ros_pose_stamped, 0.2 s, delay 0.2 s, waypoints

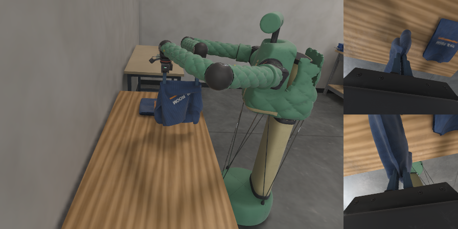R 521 209 392, 0 0 -100, 17 -99 0, 12. L 722 244 393, 0 1 -100, 18 -98 0, 4. Base. Camera 523 1622 910, 9 -88 -47, -99 -13 6
right_pose: {position: {x: 0.5209, y: 0.2086, z: 0.3917}, orientation: {x: -0.996, y: -0.086, z: -0.002, w: 0.002}}
right_gripper: {position: 0.0118}
left_pose: {position: {x: 0.7216, y: 0.2445, z: 0.3934}, orientation: {x: -0.996, y: -0.090, z: -0.001, w: 0.003}}
left_gripper: {position: 0.0043}
base: {forward: 0.0000, left: 0.0000, turn_left: 0.000}

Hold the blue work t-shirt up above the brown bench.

right_pose: {position: {x: 0.5213, y: 0.2106, z: 0.3942}, orientation: {x: -0.995, y: -0.090, z: -0.001, w: -0.050}}
right_gripper: {position: 0.0065}
left_pose: {position: {x: 0.7211, y: 0.2459, z: 0.3947}, orientation: {x: -0.995, y: -0.087, z: -0.002, w: -0.049}}
left_gripper: {position: 0.0063}
base: {forward: -0.0002, left: 0.0002, turn_left: 0.000}
